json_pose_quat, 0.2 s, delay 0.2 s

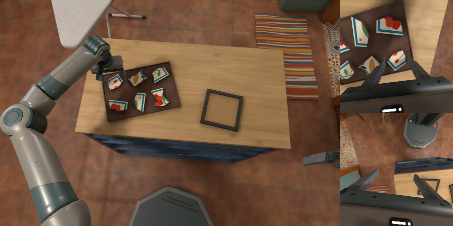R 497 -340 1136, 0 0 -100, 0 100 0, 128. L 645 494 897, 0 0 -100, -44 90 0, 81. Camera 304 103 1831, 28 10 -95, 33 -94 0
{"right": {"position": [0.497, -0.340, 1.136], "rotation": [0.001, 0.000, -1.000, 0.000], "gripper": 0.128}, "left": {"position": [0.645, 0.494, 0.897], "rotation": [0.002, 0.226, -0.974, -0.001], "gripper": 0.081}}

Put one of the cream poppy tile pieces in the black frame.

{"left": {"position": [0.645, 0.495, 0.884], "rotation": [0.002, 0.222, -0.975, 0.000], "gripper": 0.064}}
